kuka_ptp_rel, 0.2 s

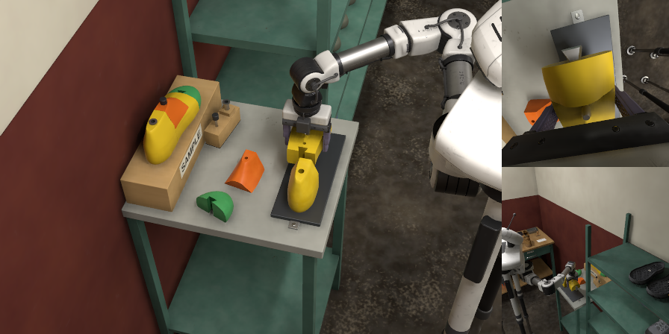R joints 68 103 -88 124 -79 84 127, 634 -33 93, 0 0 -100, -94 -33 0, 86. Torso joints 606. Base. Camera -35 1023 1402, 42 -52 -74, -81 -58 -5

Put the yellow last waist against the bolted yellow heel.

PTP_REL {A1 0.11, A2 0.08, A3 0.05, A4 0.98, A5 0.03, A6 -0.22, A7 1.11}
GRIP(72.0)
